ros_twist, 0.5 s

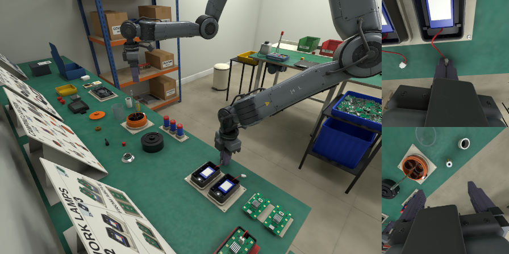R 530 -182 210, 0 0 -100, 0 -100 0, 94. L 206 277 13, 0 -1 -100, 32 -95 1, 6. Base. Camera 440 815 575, -15 -81 -57, -98 18 0

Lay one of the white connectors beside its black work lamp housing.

right_twist: {linear: {x: 0.000, y: 0.000, z: 0.000}, angular: {x: 0.00, y: 0.00, z: 0.00}}
right_gripper: {position: 0.094}
left_twist: {linear: {x: 0.001, y: -0.001, z: 0.001}, angular: {x: 0.02, y: 0.00, z: 0.00}}
left_gripper: {position: 0.026}
cmd_vel: {linear: {x: 0.000, y: 0.000}, angular: {z: 0.000}}
